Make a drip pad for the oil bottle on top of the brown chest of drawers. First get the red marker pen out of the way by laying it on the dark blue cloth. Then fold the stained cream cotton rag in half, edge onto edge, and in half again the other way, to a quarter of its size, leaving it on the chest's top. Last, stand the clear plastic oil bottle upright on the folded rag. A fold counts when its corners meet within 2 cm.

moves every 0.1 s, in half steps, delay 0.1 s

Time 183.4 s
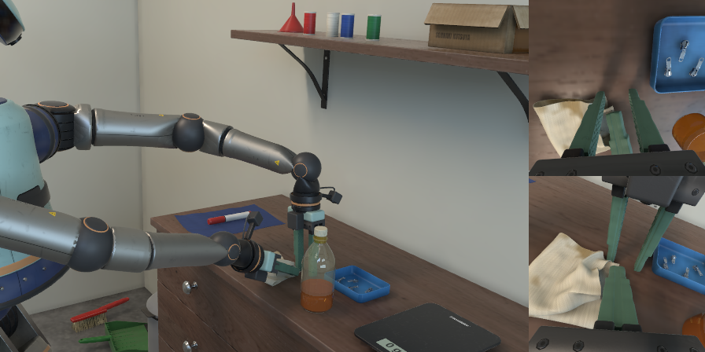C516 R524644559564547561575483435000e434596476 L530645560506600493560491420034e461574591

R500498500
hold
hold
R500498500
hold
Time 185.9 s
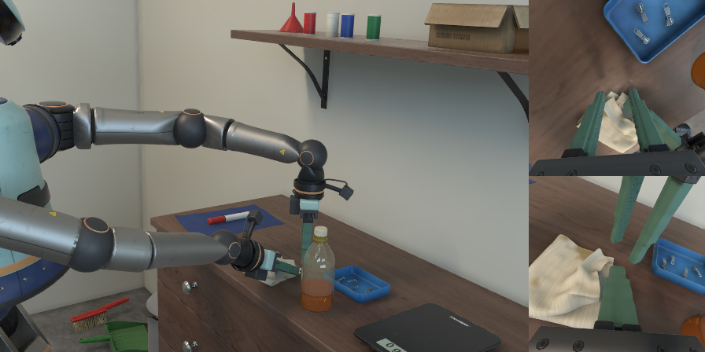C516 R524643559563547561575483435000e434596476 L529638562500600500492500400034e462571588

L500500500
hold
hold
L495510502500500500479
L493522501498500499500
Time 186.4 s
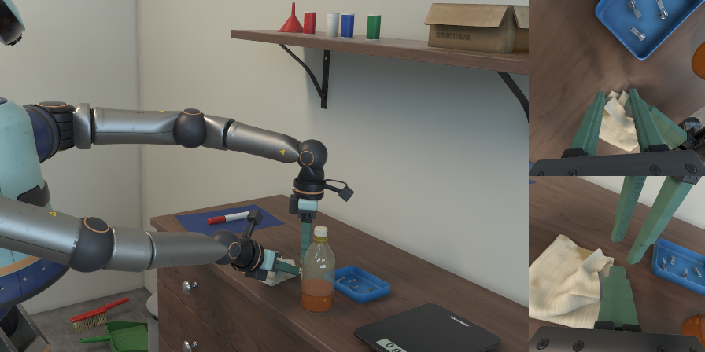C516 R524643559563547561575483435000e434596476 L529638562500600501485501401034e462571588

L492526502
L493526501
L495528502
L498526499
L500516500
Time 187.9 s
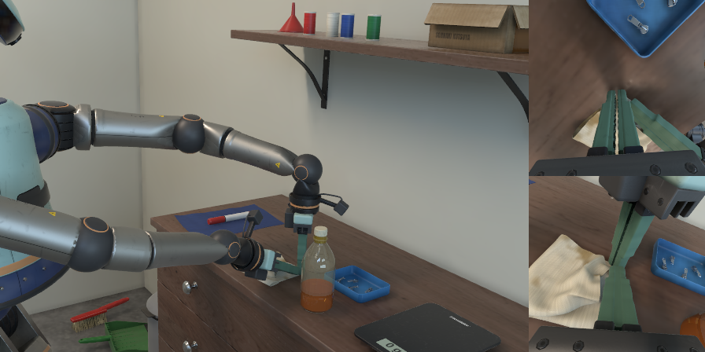C516 R524643559564547561575483435000e434596476 L527645561500600500485500401001e462574589

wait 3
R500502500
R500504500
R500506500
hold
R498504496
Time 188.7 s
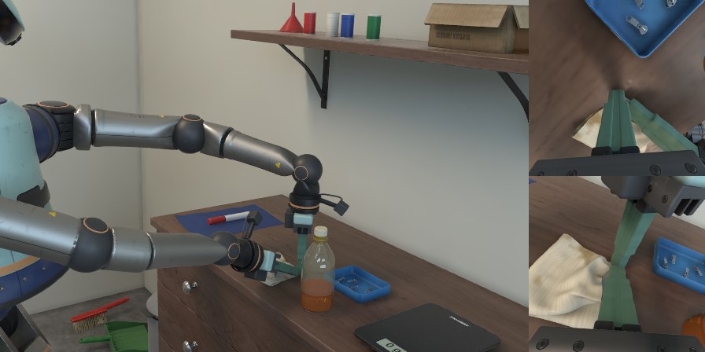C516 R524644559563547561575483436000e434597476 L527645561500600500485500401000e462574589

R494504494
R489504491e505504471
R485504487e506508462
R480504482e502516455
R475504479
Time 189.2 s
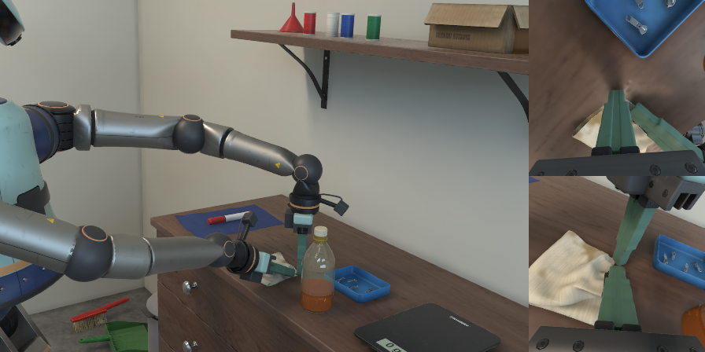C516 R521644557564547561574483435000e435598471 L527645561500600500485500401000e462575589

R473504478
R473504478
R473504478
R472504477
R474504476
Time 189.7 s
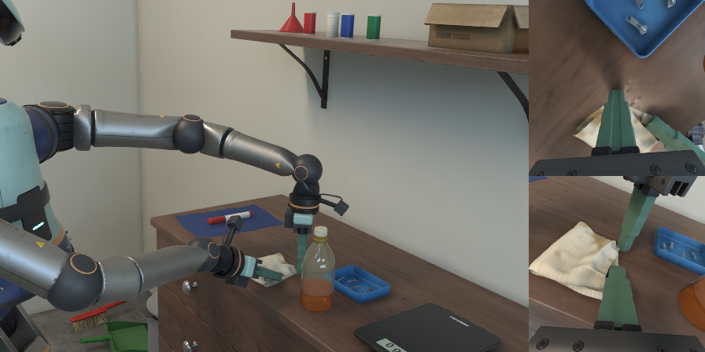C516 R513644550564547561574483435000e433606457 L527645561500600500485500401000e462575589

R477504480
R479504484
R485504487
R493504492
hold
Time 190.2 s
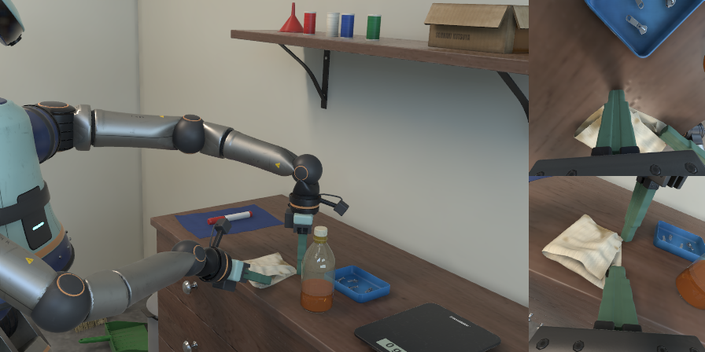C516 R509643547564546561574483435000e431609451 L527645561500600500485500401000e462575589

hold
R499492497 L498482499
R496480495 L494460494
R490476490 L486454485
R483480481 L474464474
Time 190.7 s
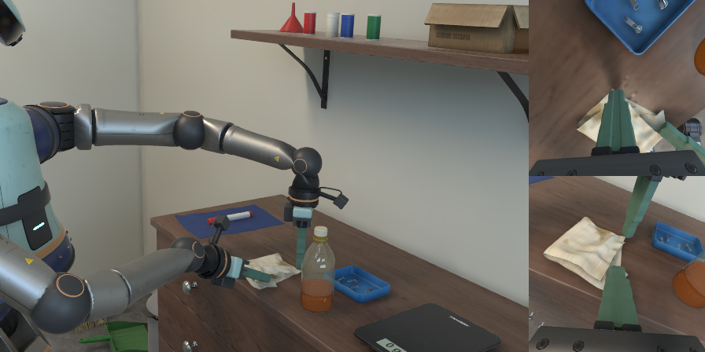C516 R508641546564547561574483435000e431608449 L526640560500600500485500401000e462572590

R479486477 L466474467
R477492476e495504481 L462482465e496480511
R478492478e493498468 L466484467
R481494480 L471486470499500502500
R491498488 L482492483
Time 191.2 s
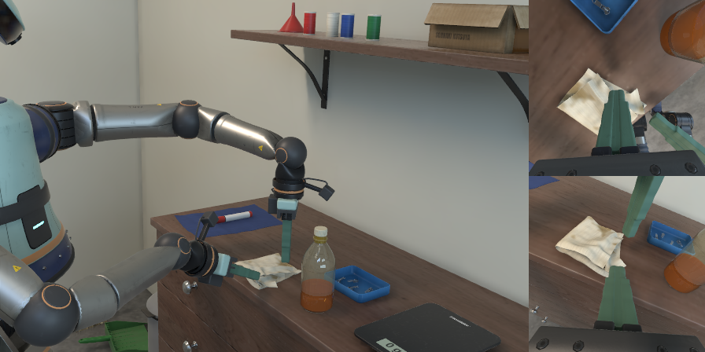C516 R502638539564547561574483435000e429608441 L517634551501600500485500401000e460567595

hold
R499500502
hold
hold
R500500500
R500498500500500504521 L504500505502492501524
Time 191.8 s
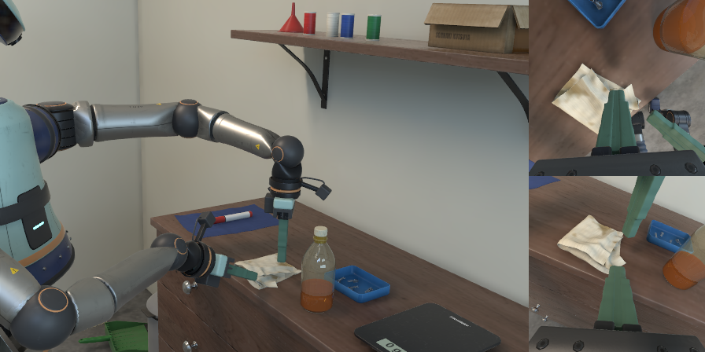C516 R501637539564547561574483435000e429609439 L515633550500600500486500401000e460567595

R502494501498502512500 L512500516502478501500
R503492502497504517500 L517500526500468500500
R505492503496504519500 L518500529500464500500
R505492503496504519500 L519500527500464500500
R503494502496504519500 L519500527500464500500
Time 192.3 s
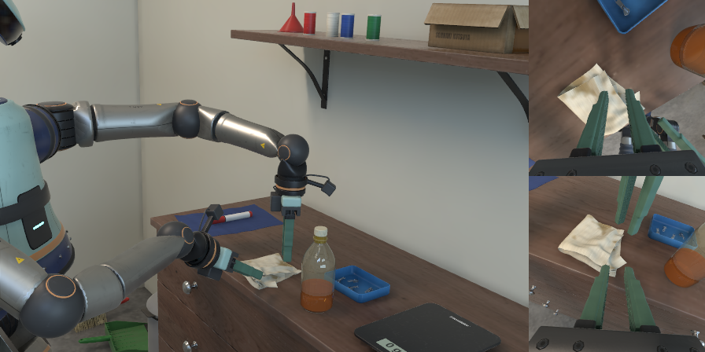C516 R502636539559555559574490434021e432604441 L519633554500600500507500400024e460567595

R507494504495504520500 L517502528500464500500
R510494506495506520500 L515504527503464499500
R515500511496506519500 L516508525503464499500
R520506514496504519500 L512510523500466500500
R522506517496504519500 L511512522500466500500
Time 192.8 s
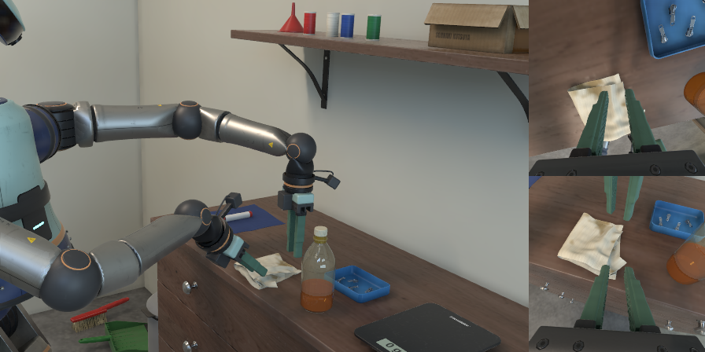C516 R505635541549568554572503431021e437596450 L524634562500600500543500410024e460568595

R519506515496504516500 L510512519500470500500
R515504511497502510500 L507508513500478500500
L502504505
hold
R500500500
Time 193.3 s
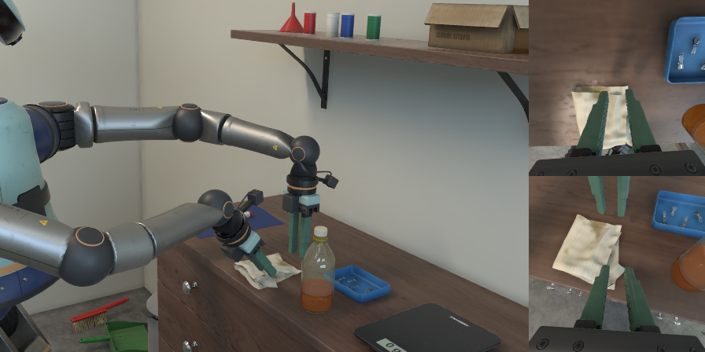C516 R508636544543574551570508429021e439593457 L525637566500600500560500420024e460569595

hold
R502506504 L500506500500502500500
R507514511 L500516500500508500500
R512520516 L500524500501512498500
R513522517502502501500 L497528501501512498500
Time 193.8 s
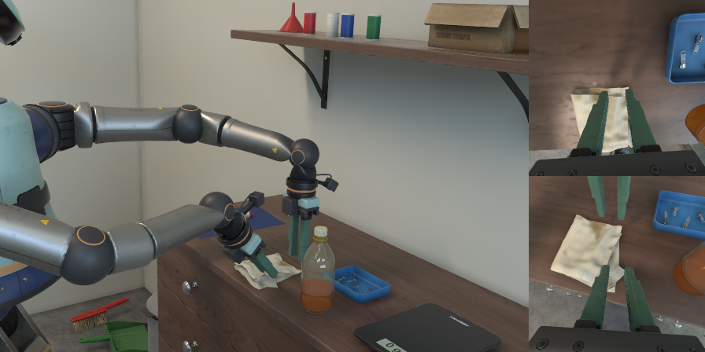C516 R510639546543574551570508429021e438593460 L525640566500600500556500417024e460571595

R511524513 L497528501500508500500
R508526509 L499530502
R507520504 L500524500
R502510501 L500512500
hold
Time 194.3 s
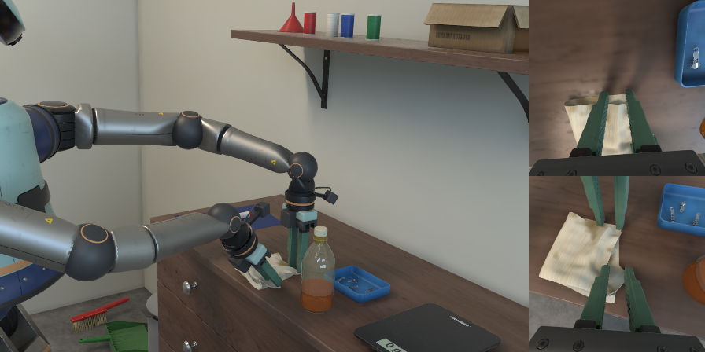C516 R512644548543574551570509429021e437595465 L525645566500600500553500415024e460573595

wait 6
R502504501 L501504498
hold
R500506500
L500506500
hold
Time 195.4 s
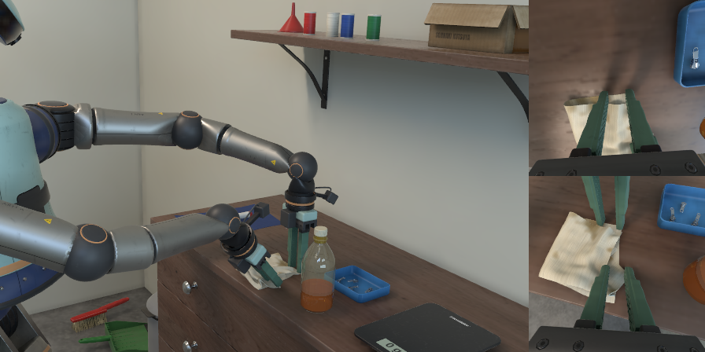C516 R512644548544574552570509429021e437595465 L525645566500600500553500415024e460573595

hold
R500506500499500502490 L500504500500500500490
R500506500499500502490 L500504500500500500490
R500504500499500502491 L500506500500500500490
R500504500499500502494 L500504500500500500493
R500504500500500500495 L500504500500500500495
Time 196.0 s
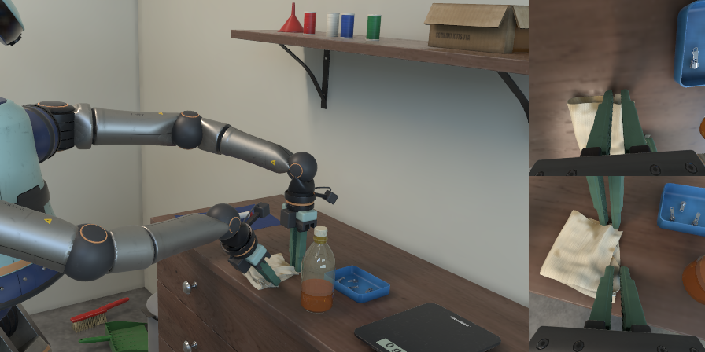C516 R512644548543574551570509429006e437595465 L525645566500600500553500415007e460573595

hold
L500506500500500500495
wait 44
R501504498
R501502498 L500504500
R501498498 L500500500
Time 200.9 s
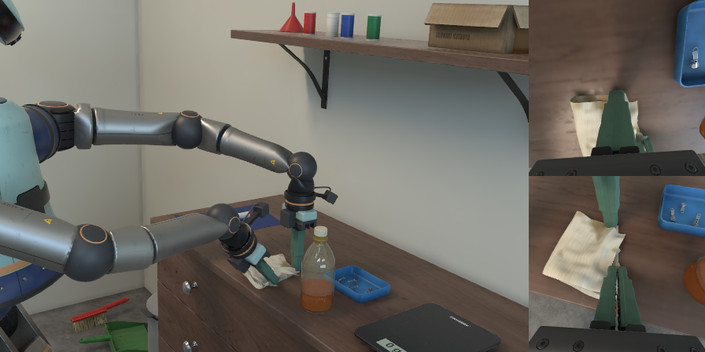C516 R512644548544574552570509429003e437595465 L525645566501600500553500415000e460573595

R501494498 L500494500
R503490499 L500490500
R502488501 L500488500
hold
hold
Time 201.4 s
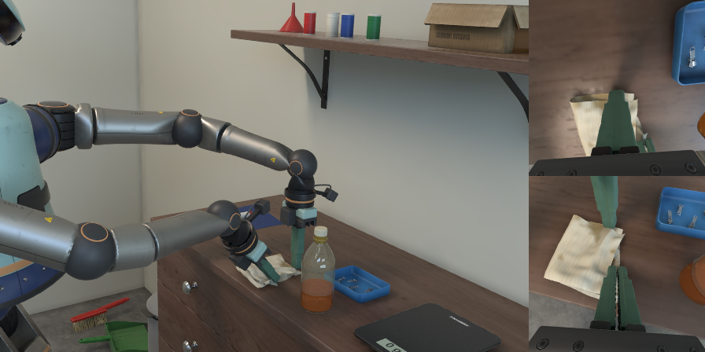C516 R512642548544574551570508429003e438594464 L525643566501600500553500415000e460572595

hold
hold
hold
R499498502
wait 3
L498498503499506502538
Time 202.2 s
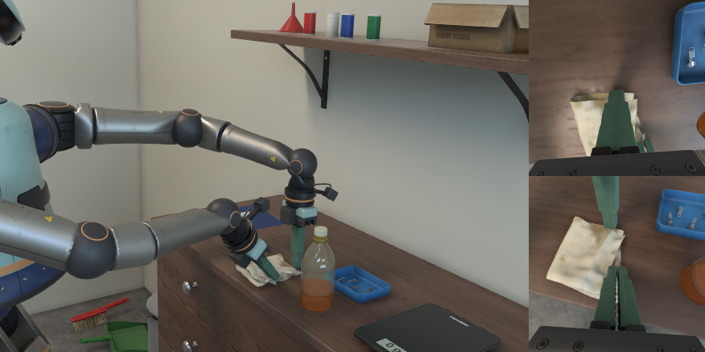C516 R512642548544574551570508429003e438594464 L525643566501600500553500415000e460572595

L496496507499512502500
L496502507
L496510502
L497516501
L498516499
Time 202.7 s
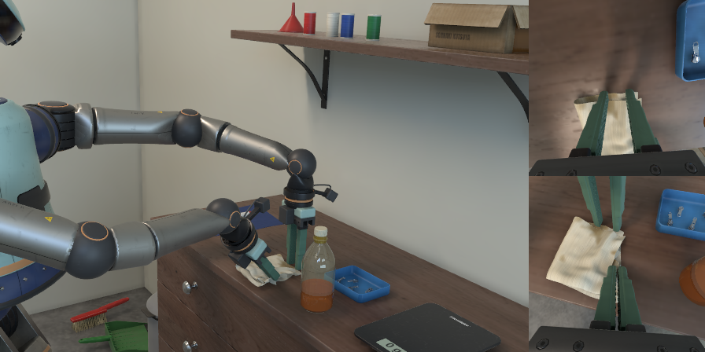C516 R512642548544574551570508429003e438594464 L524645567500600500548500412029e460573596

L500510500500502500500
hold
hold
L500506500502500501500
L500508500503500502500
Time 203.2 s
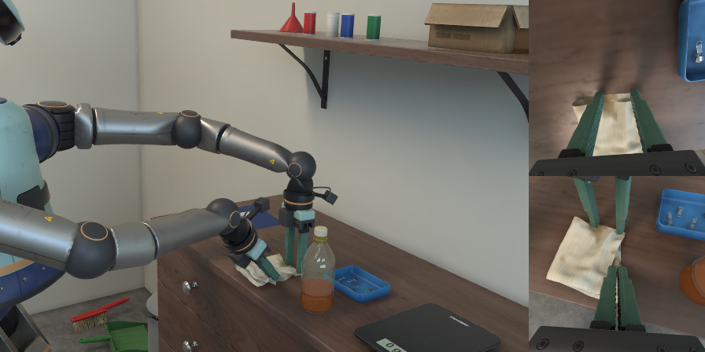C516 R512642548544574551570508429003e438594465 L524645567500600500548500412038e460573596

hold
hold
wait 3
L500508500500500500500
hold
L500508500500500500500
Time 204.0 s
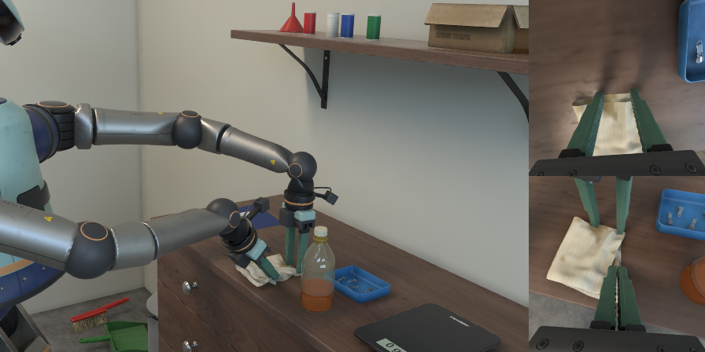C516 R512642548544574551570508429003e438594464 L524645567499600501548501412038e460573596

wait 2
L500508500500500500490
L500508500500500500490
L500508500500500500490
L499508502502500501490
L499508502502500501490
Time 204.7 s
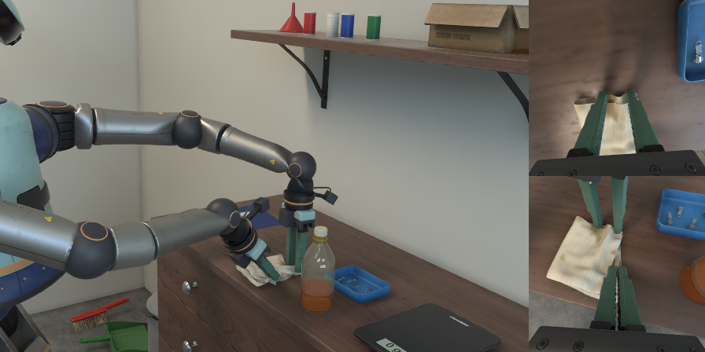C516 R512642548544574551570508429003e438594464 L524645567500600500548500412028e460573596

L499508502500500500491
L499508502500500500491
L499508502500500500495
hold
hold
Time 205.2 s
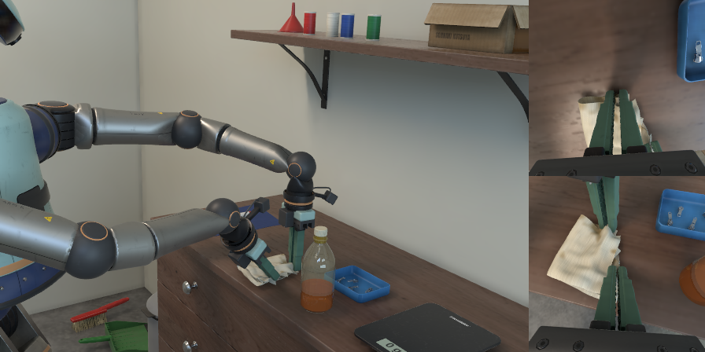C516 R512642548544574551570508429003e438594464 L524645567500600500548500412007e460573596

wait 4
L499506502
L499504502
L499500502
L499494502
L500494500500500500490
L500496500
hold
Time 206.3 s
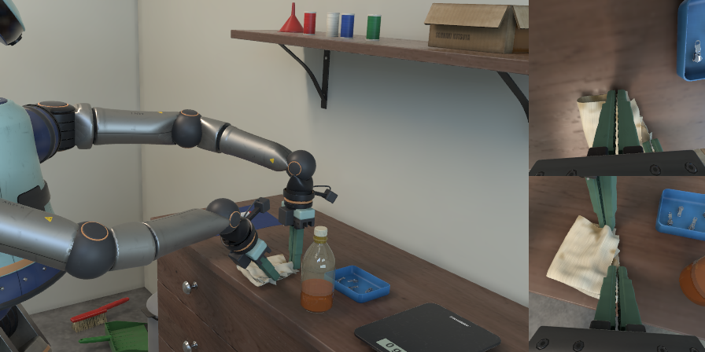C516 R512642548544574551570508429003e438594464 L524645567500600500548501412002e460573596

hold
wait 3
R497488501499498497500 L502484501506494494500
R496472502499496493500 L503470502511488485500
R496466502499496490500 L502464504514486480500
R496468502499496490500 L502466505511488481500
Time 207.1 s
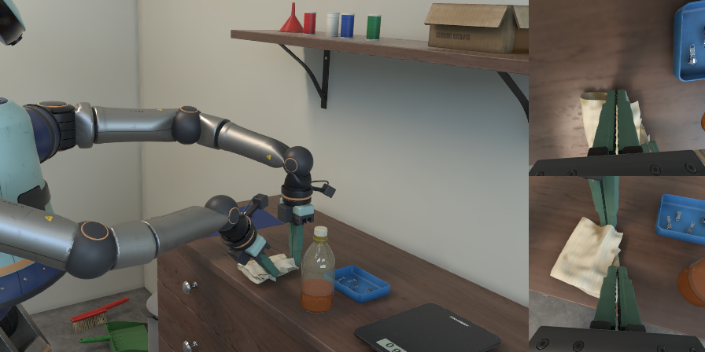C516 R511639549545573552571506430003e438593463 L524641567505600504551501414002e459570599

R498470503499498490500 L504466505510488483500
R498474503499498493500 L504470505511488485500
R497486501500498496500 L502484504e496482502
hold
R500500500 L500500500500500500500
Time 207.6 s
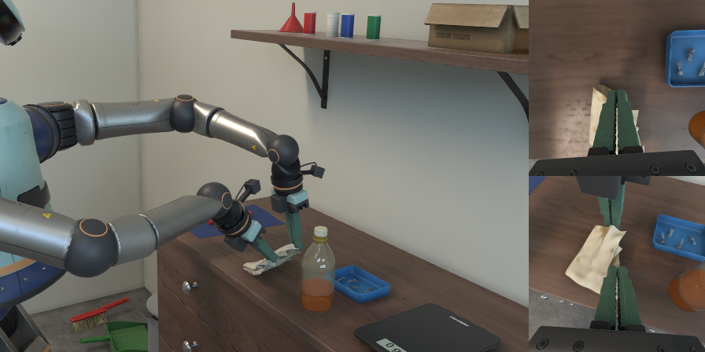C516 R511631549549570552573500431003e439591460 L525633568519597514560500420002e457565603

hold
L500500500
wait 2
L503500502
L509500505
L509500508
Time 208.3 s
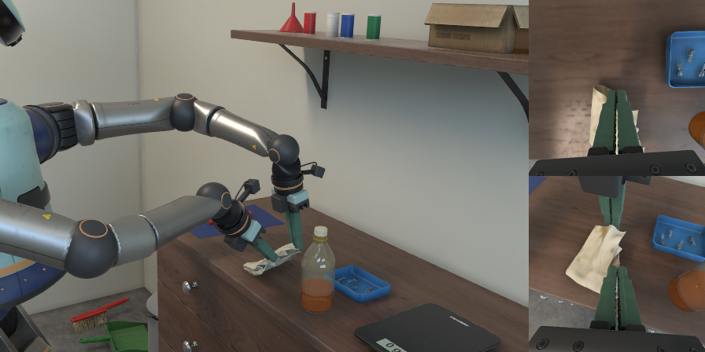C516 R511631549549569552573500431003e439591460 L526633569519597514560500420002e457565602

L509498508
L508498509
R500500500 L500500500500500500500
hold
hold
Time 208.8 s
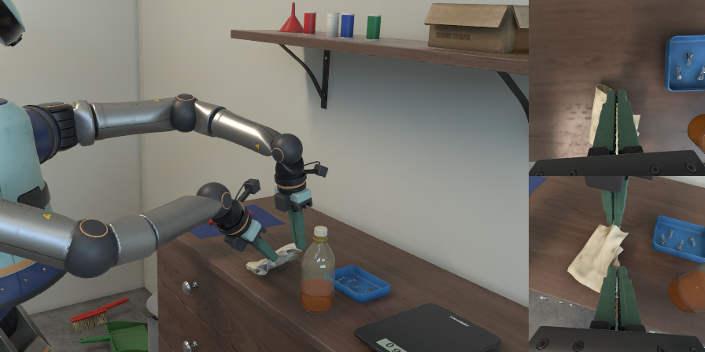C516 R511631550549569553573500431003e439591460 L527633569518597514560500420002e457565602

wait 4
R500498500 L499500502503500499500
R500496500
R500492500
R499488497
R498488496
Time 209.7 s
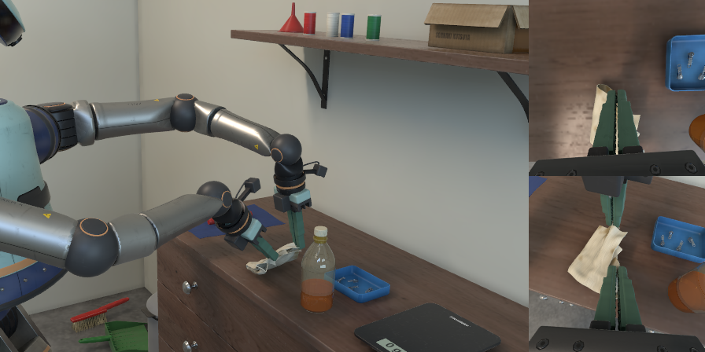C516 R511630550549569552573500431003e439591460 L526633569519597515560501420002e457565602

R498488496 L502500501
R497490498
R497490498
R498488496
R498488496
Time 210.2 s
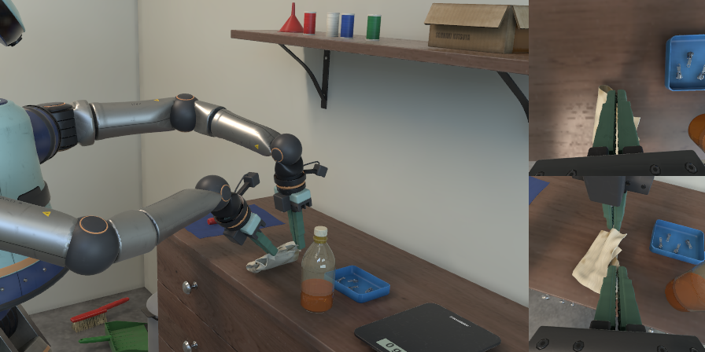C516 R510627550549569553573500431003e440590459 L526633569518597514559501420002e457565602

R496488495 L501502503501498498500
R496488495
R496488495
R496488495
R496486495
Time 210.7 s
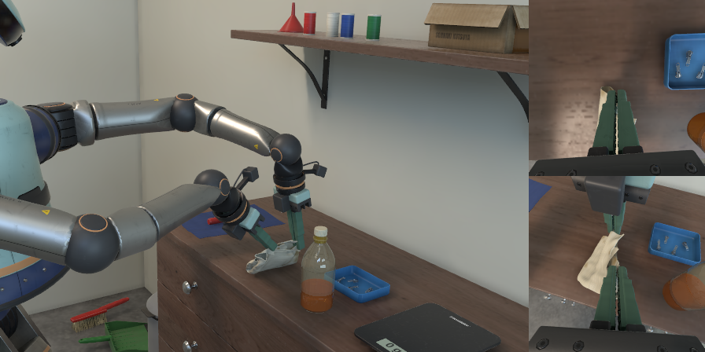C516 R510624549549569553573500431003e440588458 L526633568518597514560500420002e457565602

R496486495
R496486495 L504502509
R497486494
R500500500500500500500 L500500500500500500500
R499506497
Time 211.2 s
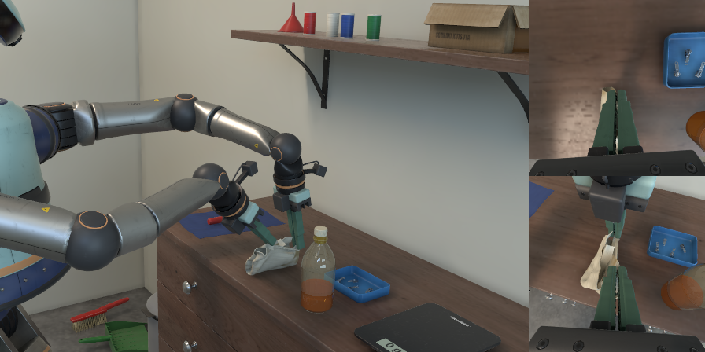C516 R509622549549569553573500431003e441587458 L526633568518597513560500420002e457564602

hold
hold
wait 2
R500500500
hold
hold
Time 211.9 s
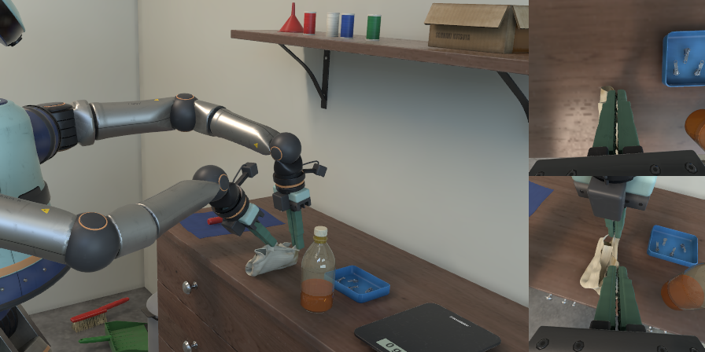C516 R510623549550569553573500431003e440588458 L526632568518598513559500419002e457564602

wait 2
R498498499500500500540
R498498499500500500540
R498500499500500500540
R500500500500500500533
hold
